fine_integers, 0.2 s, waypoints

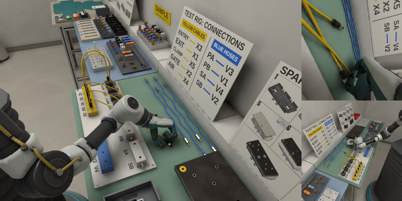R 325 -558 850, -32 -49 -81, 83 -56 1, 2, tips 17 34 106, 19 59 107, 6 43 73, -10 41 65, -21 39 58. Base. Camera -166 -668 1480, 72 27 -64, 35 -94 0
32452,-55824,85032,24193,12828,-7695,190,1749,3441,10576,1874,5920,10732,645,4343,7268,-963,4055,6482,-2112,3904,5840,0,0,0

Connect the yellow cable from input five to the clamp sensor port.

32343,-55790,84868,24214,12846,-7728,34,2014,5418,9328,2222,4031,9469,645,4343,6968,-963,4055,6182,-2012,3904,5540,-11,-11,0
